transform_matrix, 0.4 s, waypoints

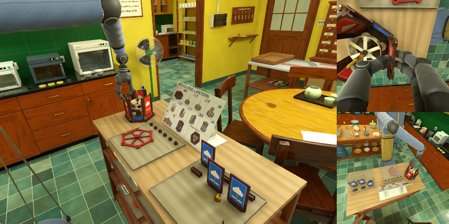R 805 98 171, -8 0 -100, -99 11 8, 2, tips 0 -12 176, 15 12 178, -15 11 178. Base. Camera 307 -1088 679, 52 72 -45, 80 -60 -5
matrix: -0.113 -0.990 -0.079 0.805 -0.994 0.114 -0.001 0.098 0.010 0.078 -0.997 0.171; gripper: 0.002; thumb: 0.000 -0.012 0.176; index: 0.015 0.012 0.178; middle: -0.015 0.011 0.178
base: 0.000 0.000 0.000

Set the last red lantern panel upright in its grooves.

matrix: -0.113 -0.991 -0.077 0.806 -0.994 0.114 -0.001 0.098 0.010 0.076 -0.997 0.157; gripper: 0.000; thumb: 0.000 -0.011 0.176; index: 0.015 0.011 0.177; middle: -0.015 0.009 0.177
base: 0.000 0.001 0.000
